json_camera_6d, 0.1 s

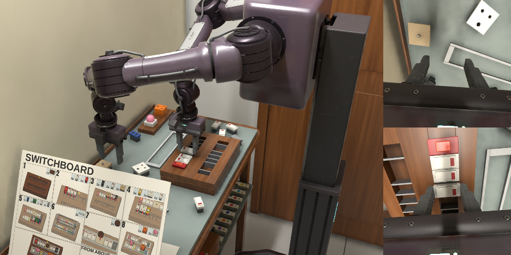R -13 71 1461, 1 85 53, -92 -20 34, 44. L -260 95 1389, 1 85 53, 89 23 -38, 60. Base. Camera 935, -1 -85 -53
{"right": {"position": [-0.013, 0.071, 1.461], "rotation": [-0.395, 0.488, -0.778, -0.918, -0.199, 0.342], "gripper": 0.044}, "left": {"position": [-0.260, 0.095, 1.389], "rotation": [0.447, -0.478, 0.756, 0.895, 0.230, -0.383], "gripper": 0.060}, "base": [0.000, 0.000, 0.000]}

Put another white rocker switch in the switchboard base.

{"right": {"position": [-0.012, 0.076, 1.465], "rotation": [-0.396, 0.490, -0.777, -0.918, -0.199, 0.342], "gripper": 0.034}, "left": {"position": [-0.259, 0.095, 1.389], "rotation": [0.447, -0.478, 0.757, 0.895, 0.230, -0.383], "gripper": 0.060}, "base": [0.000, 0.000, 0.000]}
